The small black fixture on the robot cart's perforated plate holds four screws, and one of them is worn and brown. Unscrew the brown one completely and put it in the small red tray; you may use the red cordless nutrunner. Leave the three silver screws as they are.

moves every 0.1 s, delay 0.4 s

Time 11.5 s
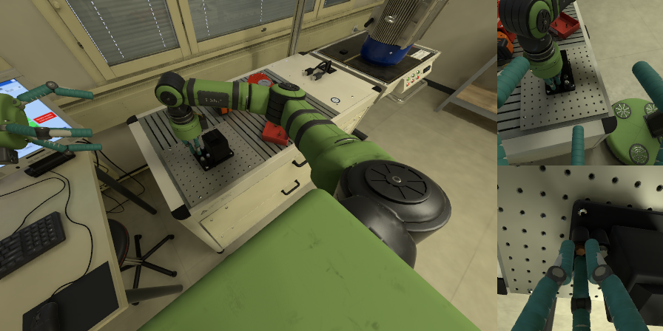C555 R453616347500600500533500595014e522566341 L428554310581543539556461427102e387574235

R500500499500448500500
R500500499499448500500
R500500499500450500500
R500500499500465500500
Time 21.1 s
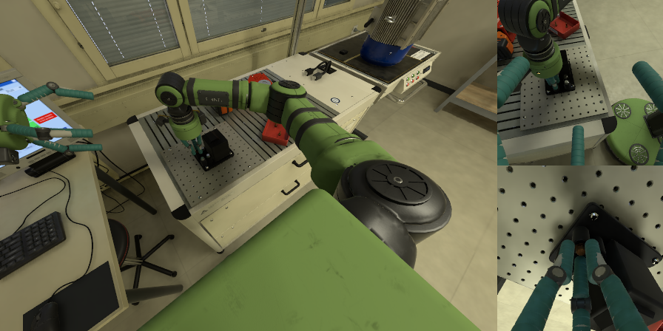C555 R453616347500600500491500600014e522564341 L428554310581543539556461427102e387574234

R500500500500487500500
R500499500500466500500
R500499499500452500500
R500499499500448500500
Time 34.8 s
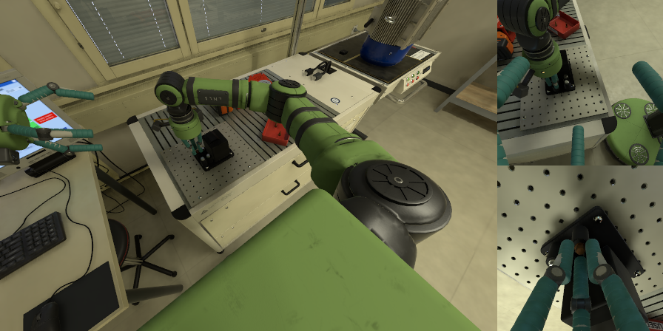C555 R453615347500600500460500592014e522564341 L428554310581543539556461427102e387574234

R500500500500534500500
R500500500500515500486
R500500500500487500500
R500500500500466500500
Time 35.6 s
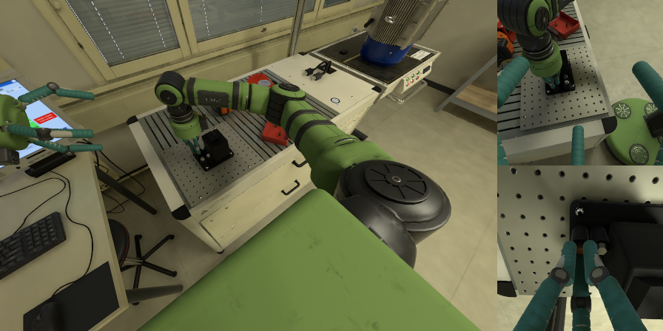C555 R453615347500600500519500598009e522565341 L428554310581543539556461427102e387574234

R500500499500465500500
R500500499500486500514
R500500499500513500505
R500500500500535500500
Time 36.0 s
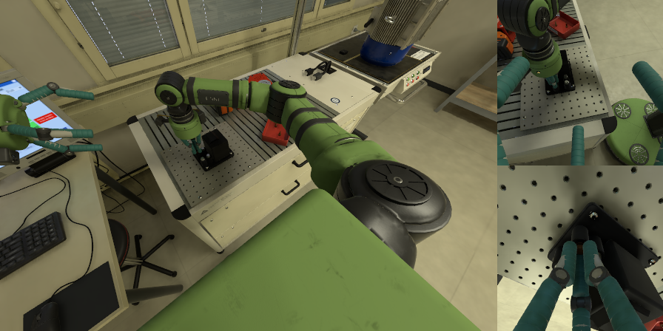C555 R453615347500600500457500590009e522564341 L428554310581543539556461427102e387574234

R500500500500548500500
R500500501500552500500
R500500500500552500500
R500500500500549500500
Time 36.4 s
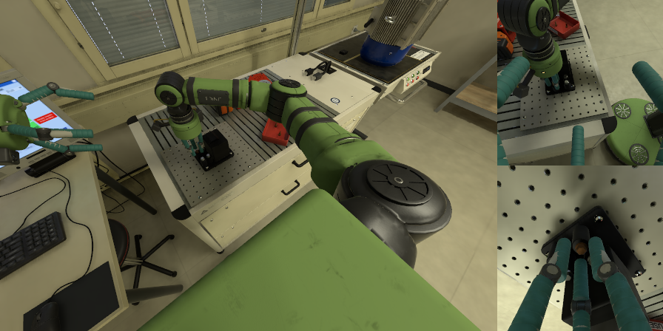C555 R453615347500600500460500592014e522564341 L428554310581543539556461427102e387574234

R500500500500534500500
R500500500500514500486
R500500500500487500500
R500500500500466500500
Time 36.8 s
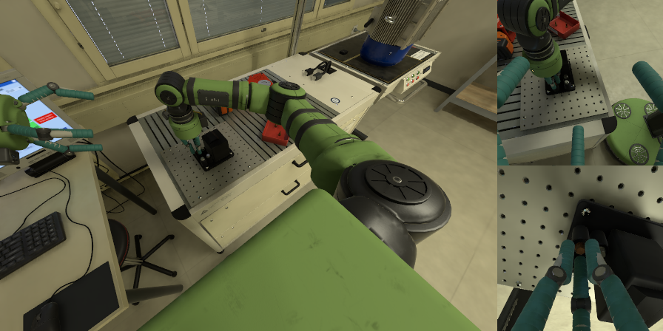C555 R453615347500600500522500598014e522565341 L428554310581543539556461427102e387574234

R500500499500453500500
R500500499500448500500
R500500499500447500500
R500500499500450500500
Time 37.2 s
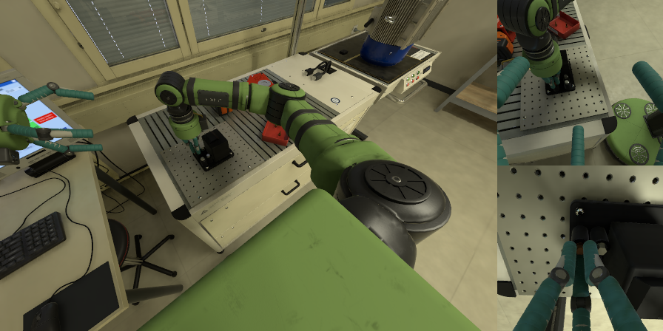C555 R453615347500600500519500598009e522565341 L428554310581543539556461427102e387574234

R500500499500465500500
R500500499500486500515
R500500499500513500505
R500500500500535500500
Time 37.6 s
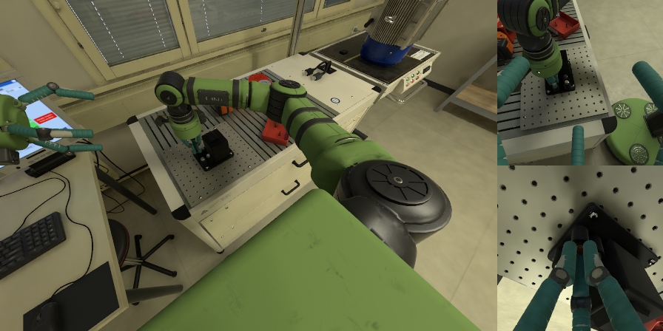C555 R453615347500600500457500590009e522563341 L428554310581543539556461427102e387574234

R500500501500548500500
R500500501500552500500
R499500500500552500500
R499499500500549500500
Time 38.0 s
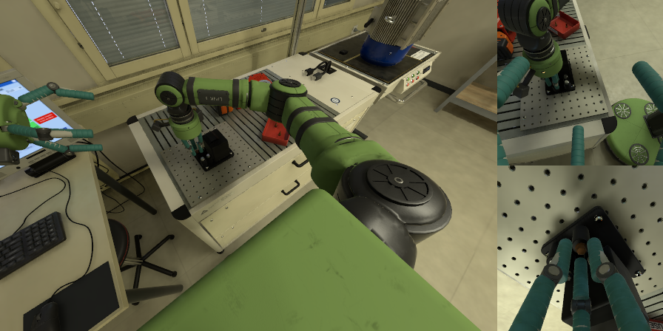C555 R453615347500600500460500592014e522564341 L428554310581543539556461427102e387574234

R500499500500534500500
R500500500500515500486
R501500500500487500500
R500501500500466500500
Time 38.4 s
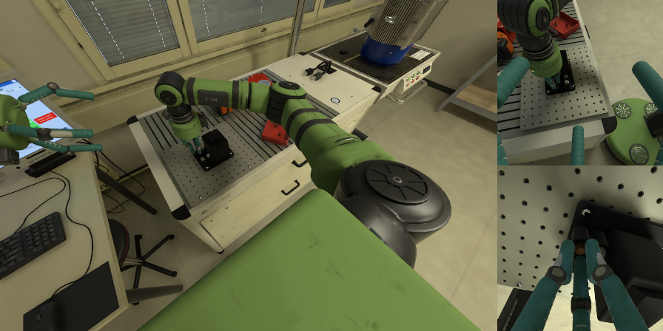C555 R453615347500600500522500598014e522565341 L428554310581543539556461427102e387574234

R500500500500452500500
R500500500500448500500
R500500500500447500500
R499500500500450500500
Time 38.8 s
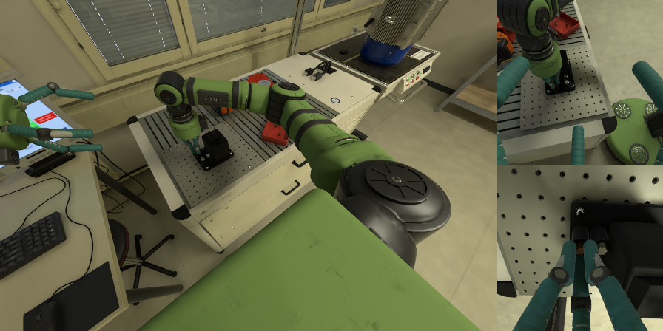C555 R453615347500600500519500598009e522565341 L428554310581543539556461427102e387574234

R499500500500465500500
R499500500500486500514
R499500500500513500505
R500500500500535500500
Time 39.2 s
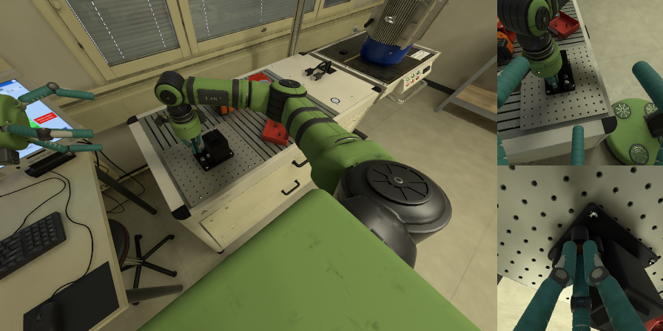C555 R453615347500600500457500590009e522563341 L428554310581543539556461427102e387574234

R500500500500548500500
R501500500500552500500
R501500500500552500500
R500501500500549500500
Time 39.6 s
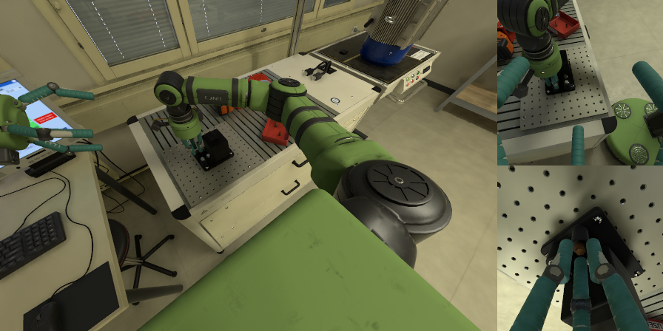C555 R453615347500600500460500592014e522563341 L428554310581543539556461427102e387574234

R500501500500534500500
R500500500500514500486
R500500500500487500500
R501500500500466500500
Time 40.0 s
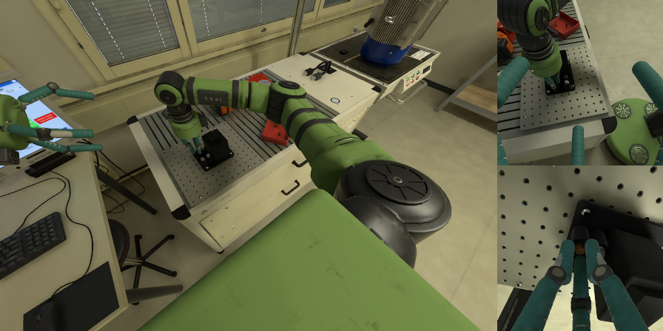C555 R453615347500600500522500597014e522565341 L428554310581543539556461427102e387574234

R500500499500453500500
R500500499500448500500
R500500499500447500500
R500500499500450500500
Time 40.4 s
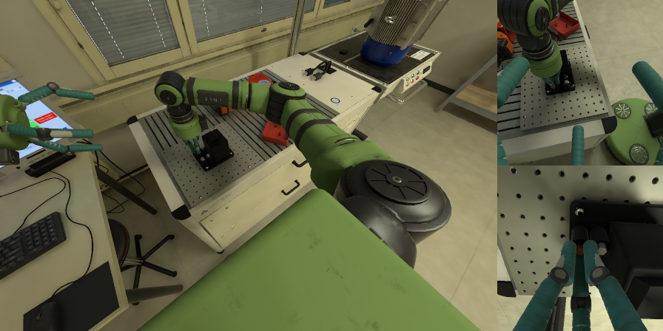C555 R453615347500600500519500598009e522565341 L428554310581543539556461427102e387574234

R500500499500465500500
hold
hold
hold
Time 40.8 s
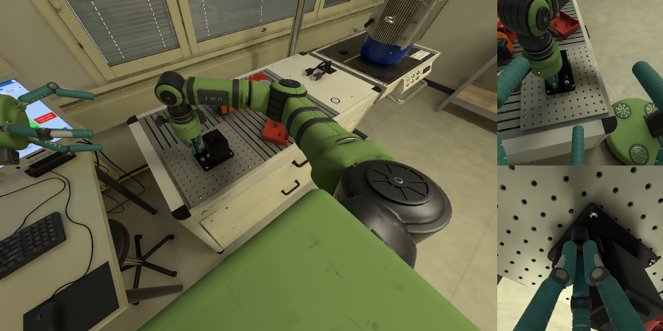C555 R453615347500600500457500590009e522563341 L428554310581543539556461427102e387574234

hold
R500500499499518500514
R499500499499536500505
R499500500500549500500
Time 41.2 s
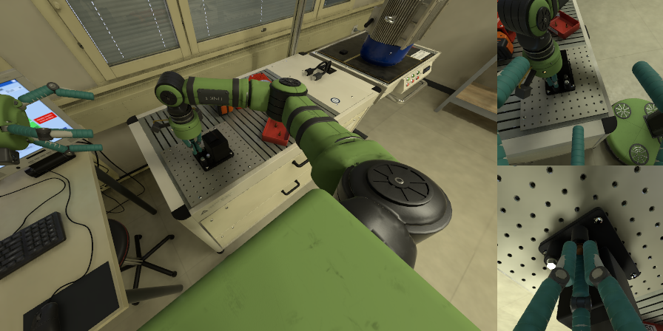C555 R453615347500600500443500582009e523563341 L428554310581543539556461427102e387574234

R499500501500552500500
R500500501500553500500
R500500501500550500500
R500500500500535500500
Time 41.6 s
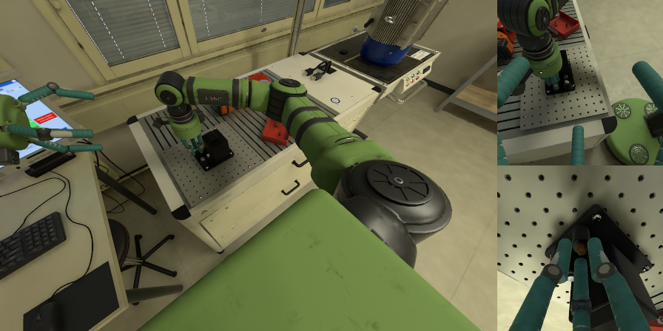C555 R453615347500600500475500597014e522564341 L428554310581543539556461427102e387574234

R500500500500514500486
R500500500500487500500
R500500500500465500500
R500500500500452500500
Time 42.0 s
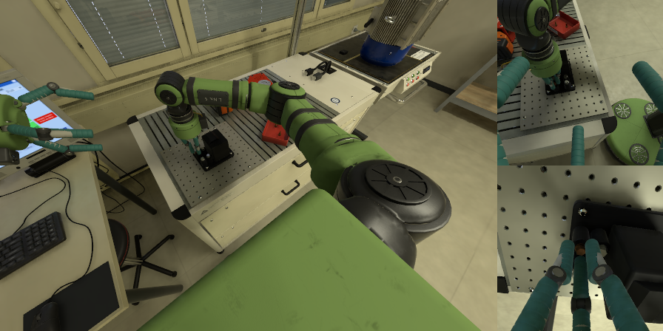C555 R453615347500600500533500594014e522565341 L428554310581543539556461427102e387574234

R499500500500448500500
R499500499500448500500
R499500499500451500500
R499500499500465500500
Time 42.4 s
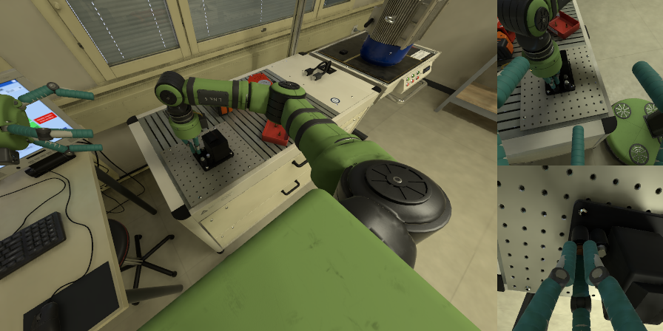C555 R453615347500600500503500600009e522564341 L428554310581543539556461427102e387574234

R499500499500485500514
R499500500500513500505
R500500500500534500500
R501500501500548500500
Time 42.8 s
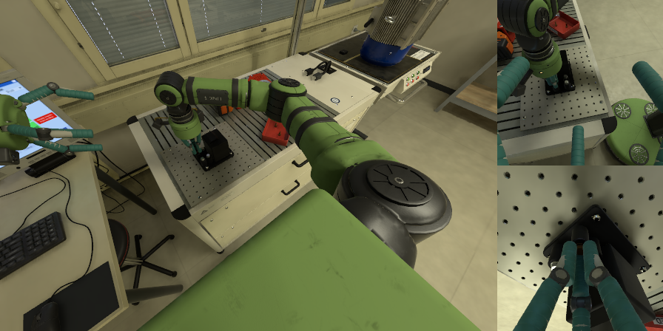C555 R453615347500600500448500585009e522563341 L428554310581543539556461427102e387574234

R501500501500552500500
R501500501500553500500e500509498
R500500500500549500500
R500501500500534500500
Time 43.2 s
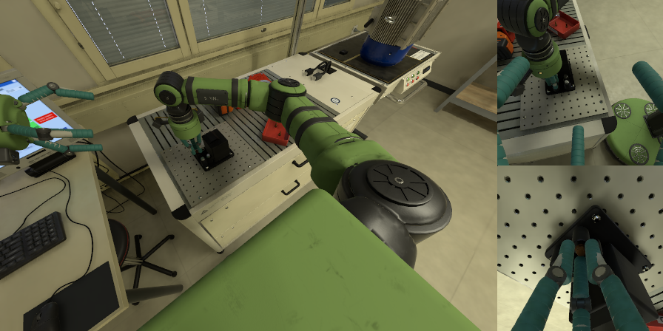C555 R453615347500600500475500597014e522563341 L428554310581543539556461427102e387574234

R500501500501514500486
R500500500500487500500
R500499500500466500500
R499499499500453500500
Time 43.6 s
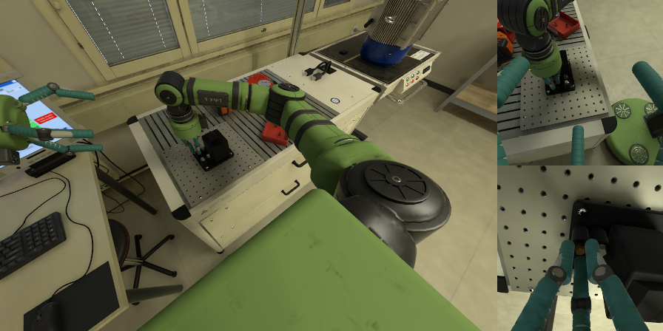C555 R453615347500600500532500595014e522566341 L428554310581543539556461427102e387574234

R500499499500448500500
R500499499500447500500
R500499499500450500500
R499499499500465500500
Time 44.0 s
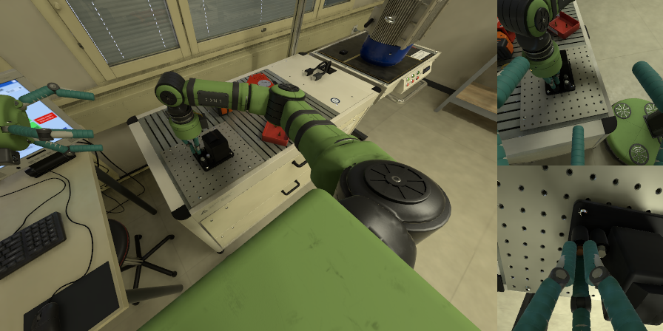C555 R453616347500600500503500600009e522565341 L428554310581543539556461427102e387574234

R499499500500486500514
R499499500500513500505
R500499500500534500500
R501500500500547500500
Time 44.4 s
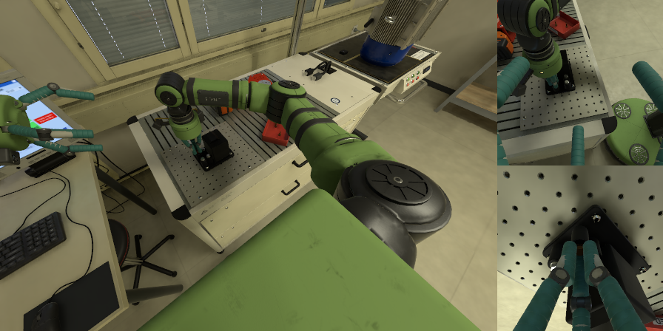C555 R453616347500600500447500585009e522564341 L428554310581543539556461427102e387574234

R501501500500552500500
R501500500500553500500
R500500500500550500500
R499500500500534500500
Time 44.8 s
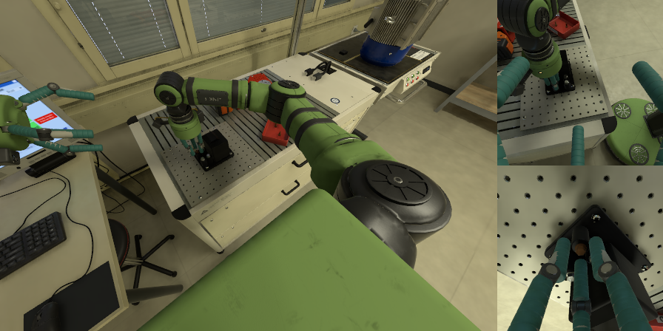C555 R453615347500600500474500597023e522564341 L428554310581543539556461427102e387574234

R500500500500514500486
R500500500500487500500
R500500499500466500500
R499500499500452500500
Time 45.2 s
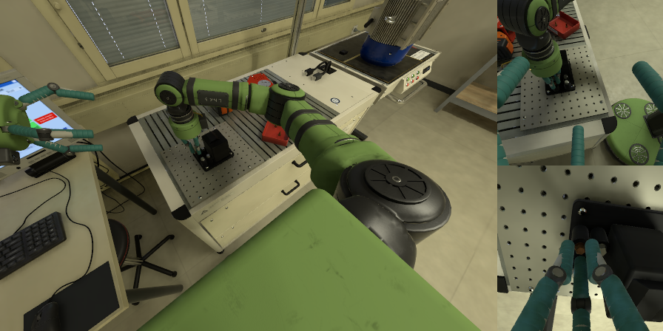C555 R453615347500600500533500595014e522566341 L428554310581543539556461427102e387574234

R499500499500448500500
R499500499500447500500
R499500499500450500500
R499500499499465500500
